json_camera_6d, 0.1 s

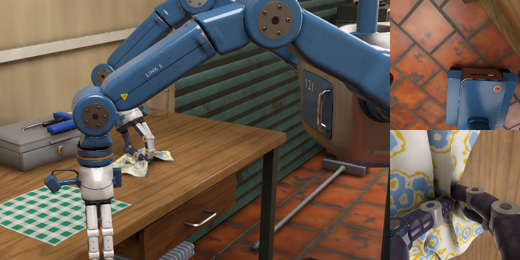R -132 70 1642, 43 90 -4, 70 -36 -62, 2, tips 0 -10 144, 12 2 147, -12 16 145. L -166 193 1066, -1 96 29, -22 -29 93, 126, tips 0 75 145, 12 -74 147, -12 -74 147. Camera 567, 1 -96 -29
{"right": {"position": [-0.132, 0.070, 1.642], "rotation": [0.573, -0.239, 0.784, 0.697, -0.362, -0.620], "gripper": 0.002, "thumb": [0.000, -0.010, 0.144], "index": [0.012, 0.002, 0.147], "middle": [-0.012, 0.016, 0.145]}, "left": {"position": [-0.166, 0.193, 1.066], "rotation": [-0.975, 0.051, -0.216, -0.222, -0.286, 0.932], "gripper": 0.126, "thumb": [0.000, 0.075, 0.145], "index": [0.012, -0.074, 0.147], "middle": [-0.012, -0.074, 0.147]}}

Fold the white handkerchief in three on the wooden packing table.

{"right": {"position": [-0.133, 0.069, 1.642], "rotation": [0.570, -0.238, 0.787, 0.635, -0.481, -0.605], "gripper": 0.000, "thumb": [0.000, -0.005, 0.143], "index": [0.012, -0.006, 0.144], "middle": [-0.012, 0.015, 0.145]}, "left": {"position": [-0.167, 0.193, 1.066], "rotation": [-0.975, 0.050, -0.216, -0.222, -0.285, 0.932], "gripper": 0.126, "thumb": [0.000, 0.075, 0.145], "index": [0.012, -0.074, 0.147], "middle": [-0.012, -0.074, 0.147]}}
